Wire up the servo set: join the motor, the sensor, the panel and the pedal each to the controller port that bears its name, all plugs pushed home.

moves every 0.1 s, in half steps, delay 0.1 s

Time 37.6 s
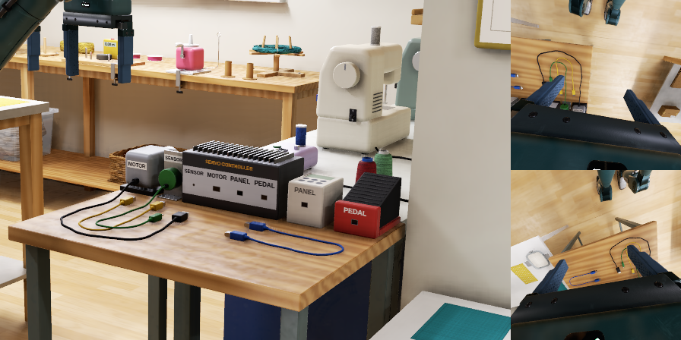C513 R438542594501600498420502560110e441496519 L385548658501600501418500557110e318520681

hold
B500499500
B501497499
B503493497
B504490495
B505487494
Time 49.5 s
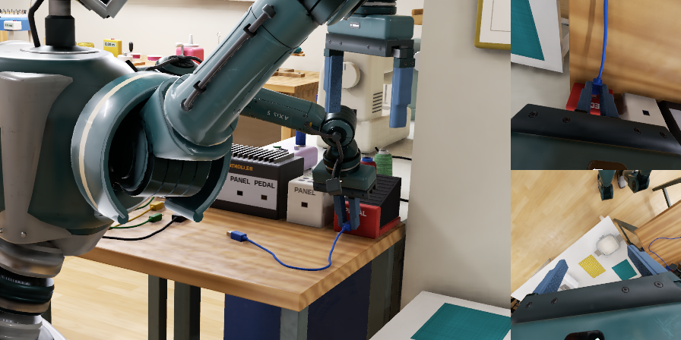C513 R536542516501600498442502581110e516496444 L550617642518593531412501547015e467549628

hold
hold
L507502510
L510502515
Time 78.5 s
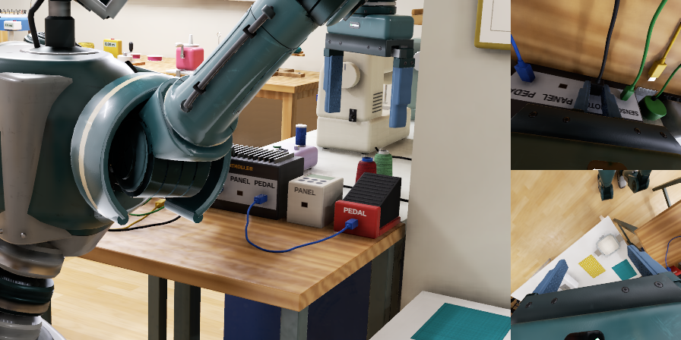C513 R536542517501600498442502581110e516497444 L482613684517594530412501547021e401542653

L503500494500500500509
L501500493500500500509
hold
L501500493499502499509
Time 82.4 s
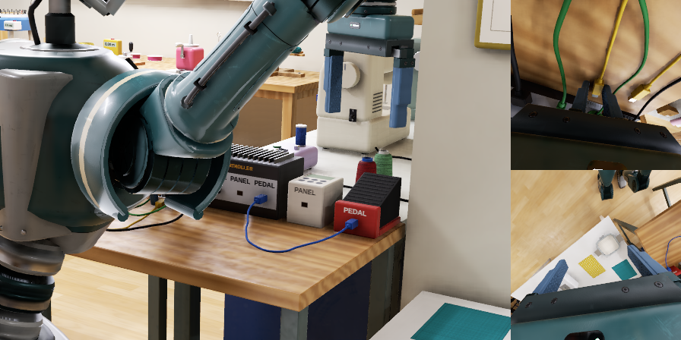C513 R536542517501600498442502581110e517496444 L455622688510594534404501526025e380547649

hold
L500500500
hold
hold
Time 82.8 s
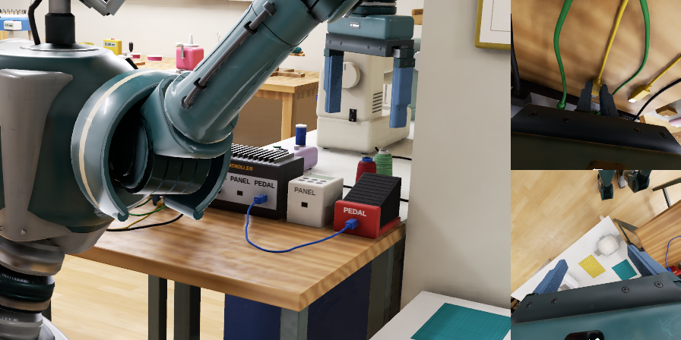C513 R536542517501600498442502581110e517496444 L455622688510594534403501525015e381547649

hold
L503478500500502500500
L507452498
L518428492500506500500
L533418485500512500500
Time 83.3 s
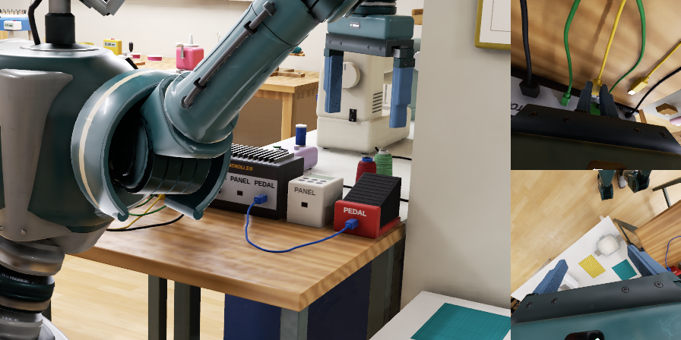C513 R536542517501600498442502581110e517496444 L456615687511594533404501527015e380546648

L557440468500512500500e533474509
L576470453500512500500
L584488450501514501500
L586498449500514500500
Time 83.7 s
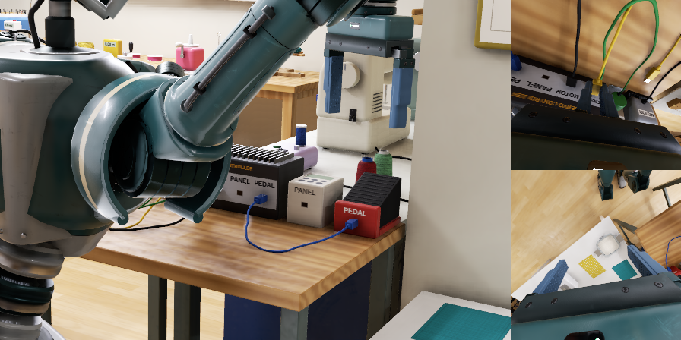C513 R536542517501600498442502581110e516497444 L472604678514593533407501537015e390540651

L586504451499514499500
L586508454499512499500e579482505
L572520469500510500500
L550530487
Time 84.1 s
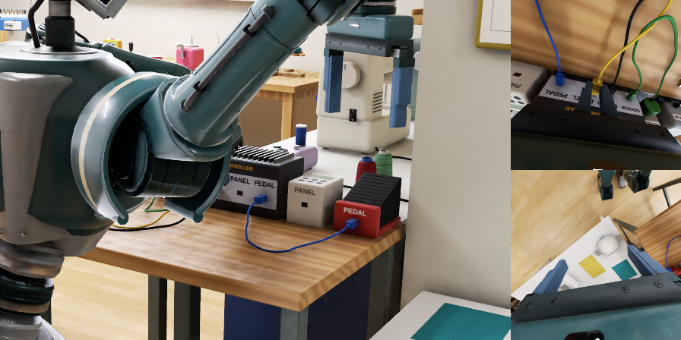C513 R536542517501600498442502581110e516497444 L488605670517594531411501545015e403538653

L527532500
L510528507500502497500
L502518504
L499510501500500500500
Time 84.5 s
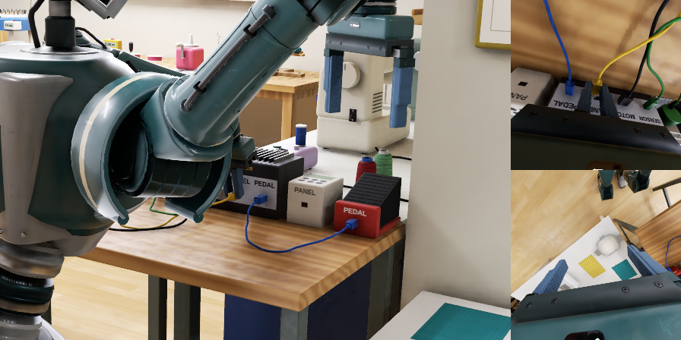C513 R536542517501600498442502581110e516497444 L494612670518594531412501547015e411539653

hold
hold
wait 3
L495500509
L491500516
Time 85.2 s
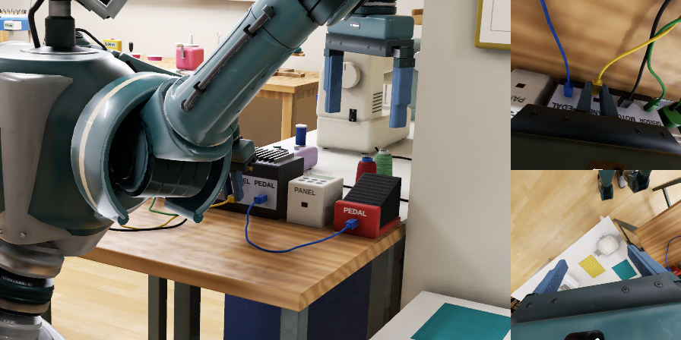C513 R536542517501600498442502581110e516497444 L493612670518594531412501547015e411540653

L496500516
L503500511
L508500512
L509498514
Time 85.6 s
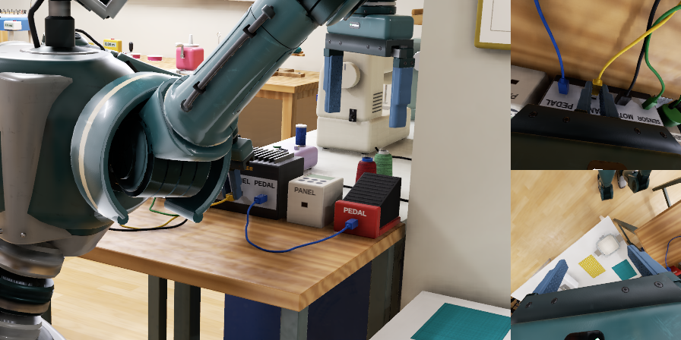C513 R536542517501600498442502581110e516497444 L493612673518594531412501547015e410540653

L506498508
hold
hold
L507500510
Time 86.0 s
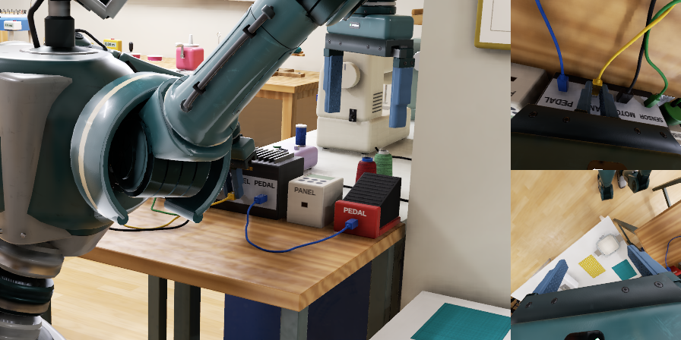C513 R536542516501600498442502581110e516497444 L493612674517594530412501547015e411540653

L512500517
L510500515
L510500515
L509500514
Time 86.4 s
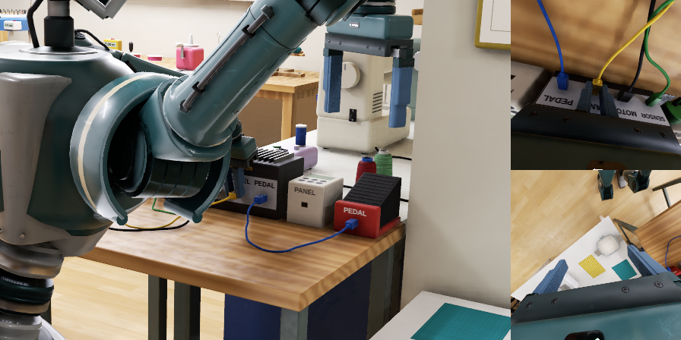C513 R536542516501600498442502581110e516497444 L494612676517594530412501547015e413540653

hold
L503500506
L500500500
hold
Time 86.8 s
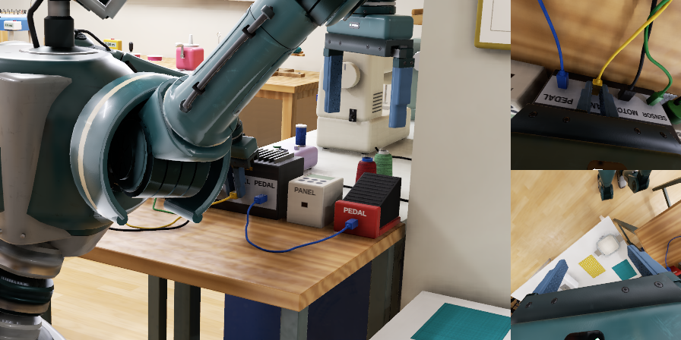C513 R536542516501600498442502581110e516497444 L494612676517594530412501547015e413540653

hold
hold
L501500499501500499509
hold
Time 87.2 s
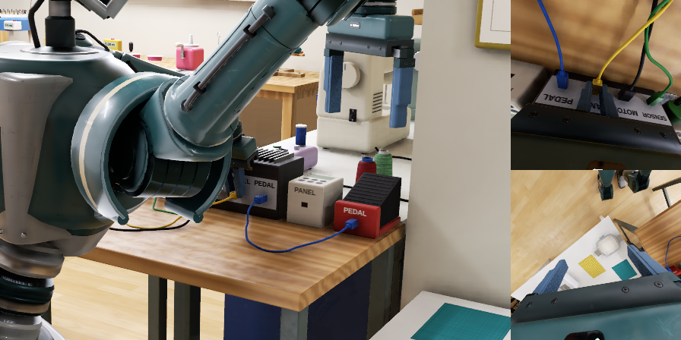C513 R536542517501600498442502581110e516497444 L494612676518593531412501547015e412540653

L501500496500500500500
L500500494500500500509
L500500494500500500509
L500500494499500501509
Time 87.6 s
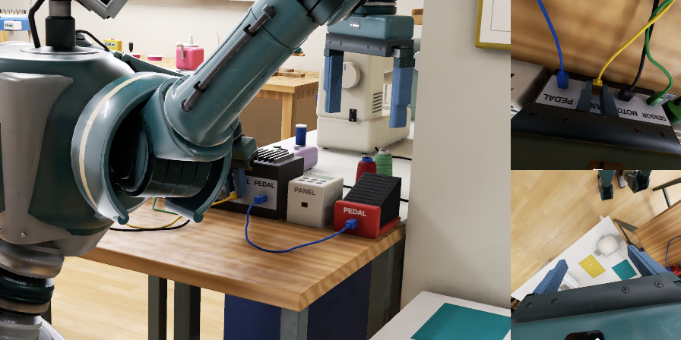C513 R536542517501600498442502581110e516497444 L494612676518593532411501546016e412540653

hold
L500500494499502499509
hold
hold
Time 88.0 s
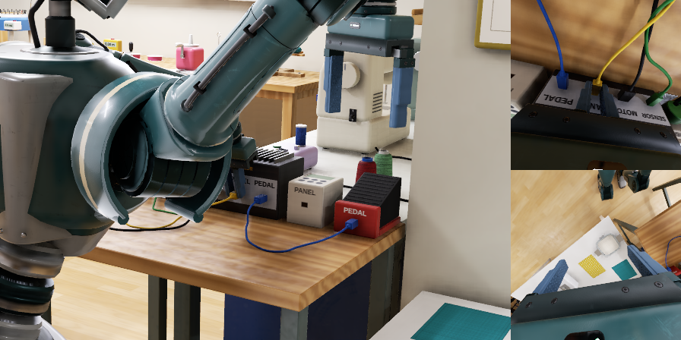C513 R536542517501600498442502581110e516497444 L494612676518593531412501547016e412540653

L501500496499500501514
L501500496499500501504
L499496499500500500509
L493482493
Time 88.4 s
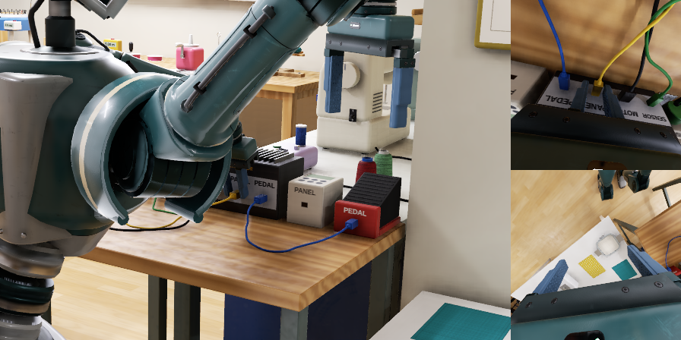C513 R536542517501600498442502581110e516497444 L494612675518593531412501547021e412540653

L484462488500498500500
L457452493500492500500
L431454504500484500500
L419474520499480501500e430496496
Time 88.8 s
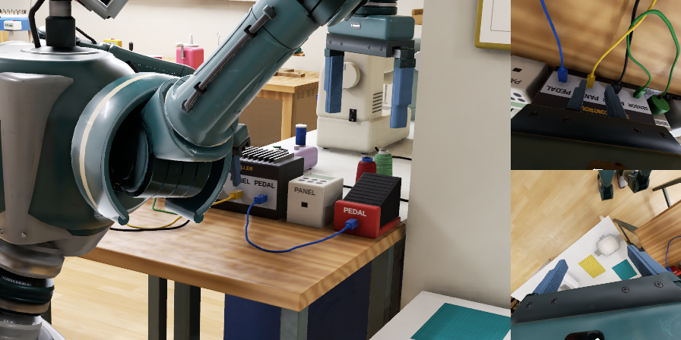C513 R536542516501600498442502581110e516497444 L488604674517593532410501543034e406538653

L416496532499478501500
L415508536499476501500
L412508536500476500500
L409504536500476500500
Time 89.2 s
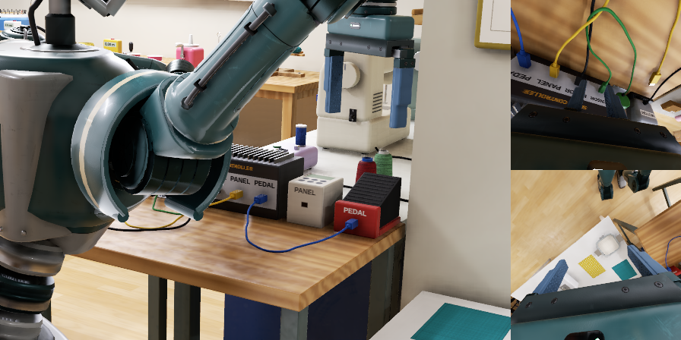C513 R536542517501600498442502581110e517496444 L469603680511594534404501527034e391540651

L411502535500476500500
L411504535500476500500
L411510535499476501500
L422514531500480503500
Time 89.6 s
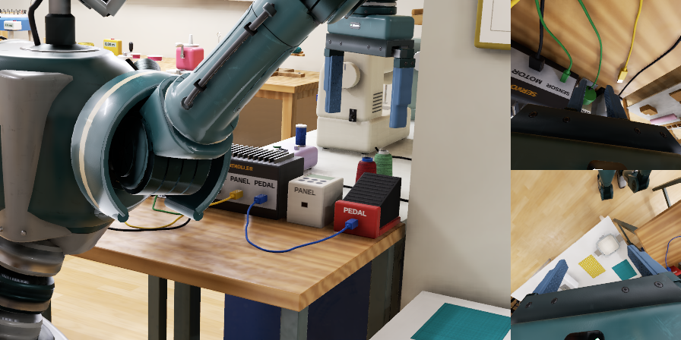C513 R536542517501600498442502581110e517496444 L447604689504594535400502507034e373546645

L439518525501486501500
L460516517500492500500
L474512511500496500500
L486508506
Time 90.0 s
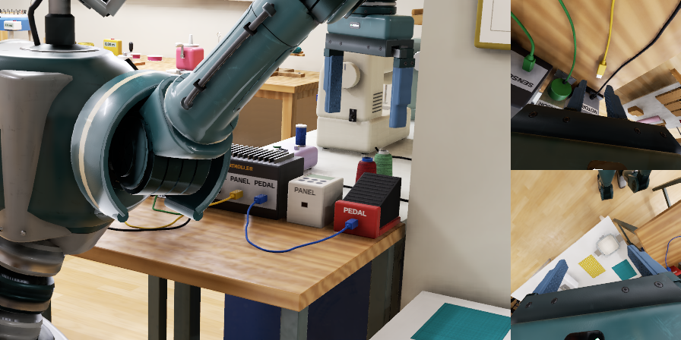C513 R536542517501600498442502581110e517496444 L438607693501594535400502500034e368549643

L493506502
L499502501
hold
hold
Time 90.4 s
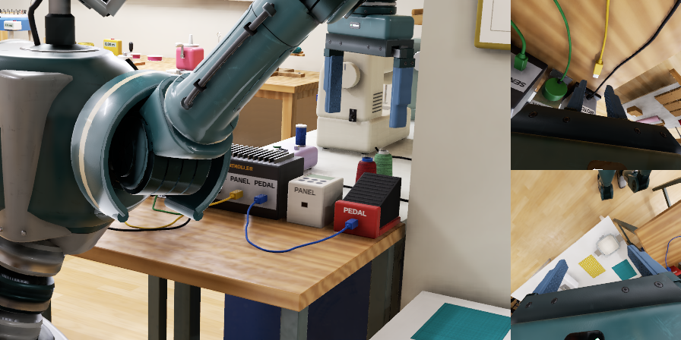C513 R536542517501600498442502581110e517496444 L436608693501594535400501499034e367549642

hold
L501524499500500500493
L501548499
L500556497
L500548497
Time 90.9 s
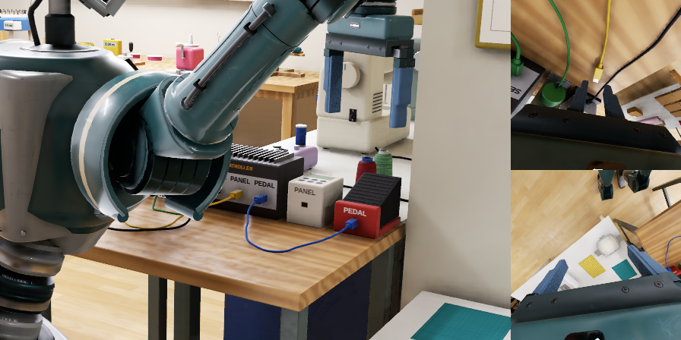C513 R536542517501600498442502581110e517496444 L436613693501594535400501499027e368549642

L499534499
L500522500
hold
hold
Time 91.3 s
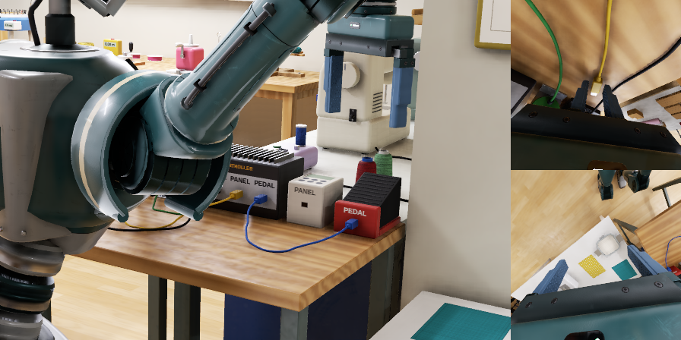C513 R536542517501600498442502581110e517496444 L436621693501594535400501499027e369550643

L500500500
L500500500500500500473
L500502500
hold
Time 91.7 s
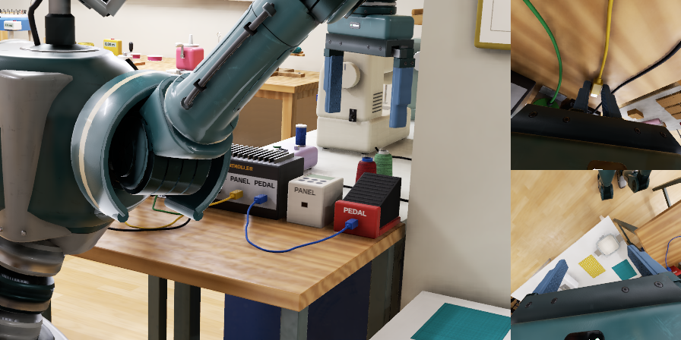C513 R536542517501600498442502581110e517496444 L436622693501594535400501499016e369550643

hold
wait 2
L504480498
L508456497500502500500
L518432492500506500500
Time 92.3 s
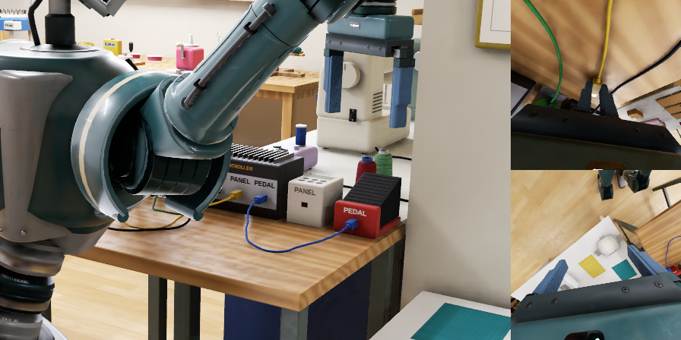C513 R536542517501600498442502581110e517496444 L437619693501594535400501500015e369549643

L531424485500512500500
L554444471500514500500
L578470460500512500500
L587488453499512501500
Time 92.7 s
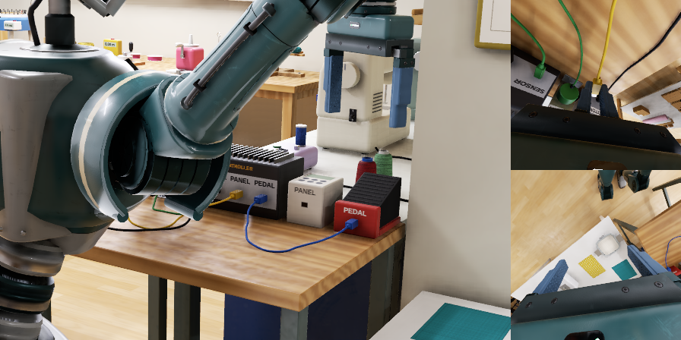C513 R536542517501600498442502581110e517496444 L446605688504593535400502508015e374547646

L587496453500514500500e565474524
L587500453500514500500
L589498451499514499500
L590500453499514499500
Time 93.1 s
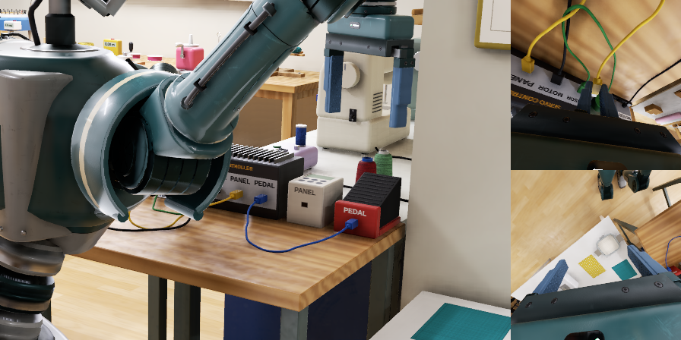C513 R536542517501600498442502581110e517496444 L466604677507594535402501518015e389542651

L593500453500514500500
L590500453500514500500e584480507
L589502451501514499500
L587500453501514499500
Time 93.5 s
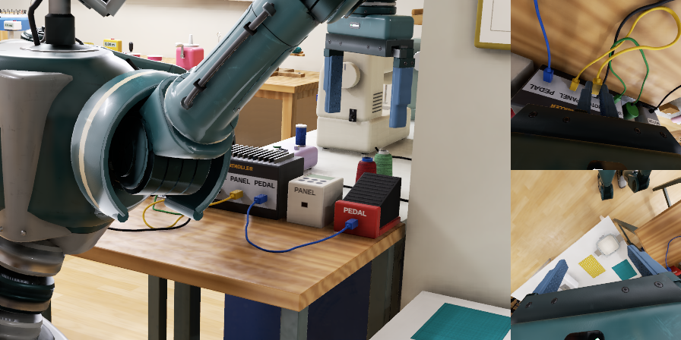C513 R536542517501600498442502581110e516496444 L486605667511594534404501528015e407538653

L589500451499514499500
L590500450499514499500
L591500448500514500500
L594504451500514500500e590496474
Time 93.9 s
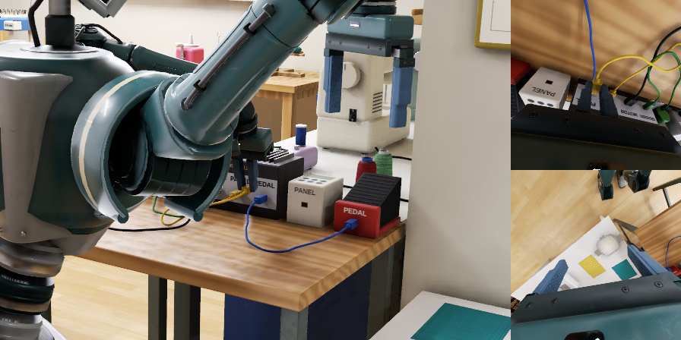C513 R536542517501600498442502581110e516496444 L503605658514594532407501537015e422537652

L593510458501514499500
L573520475501510499500
L549530494499506499500
L529530507
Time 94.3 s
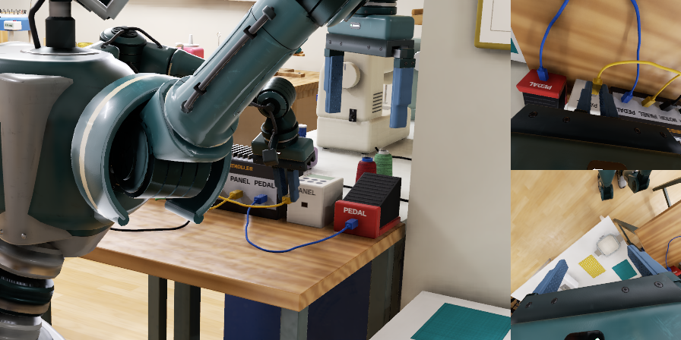C513 R536542516501600498442502581110e516497444 L522607649516594531411500546015e440538646

L515524511
L506514508
L502506504
hold
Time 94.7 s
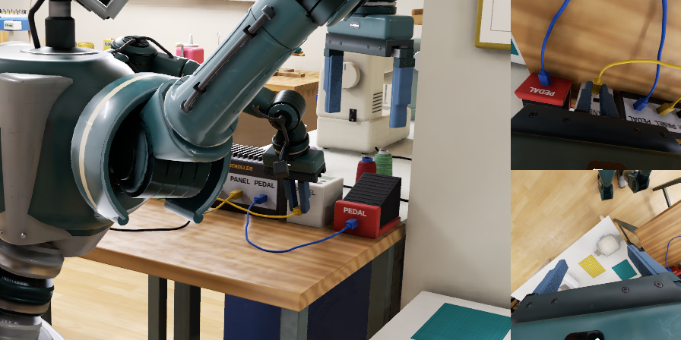C513 R536542517501600498442502581110e516497444 L526612651517594530412501547015e444542645

hold
hold
L495498509501500499500
L492498517504502498500
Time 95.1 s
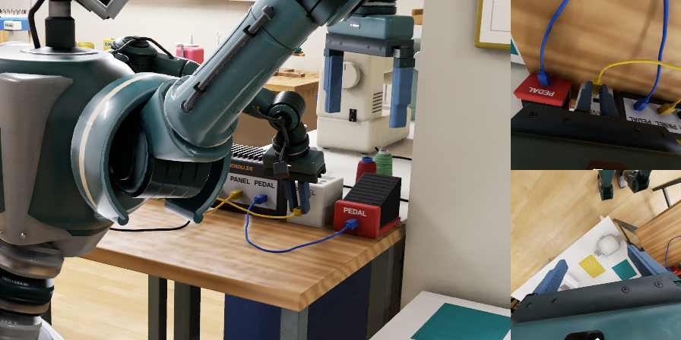C513 R536542517501600498442502581110e516497444 L526613651518594530412501547015e444542645

L496498519
L503498514
L508498512
L510500512
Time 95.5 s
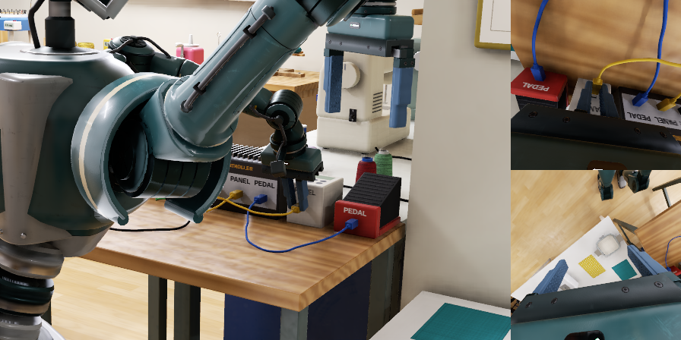C513 R536542517501600498442502581110e516497444 L526612655518593532412501548015e442542646

hold
L504500504
L503500503
hold
L504500504
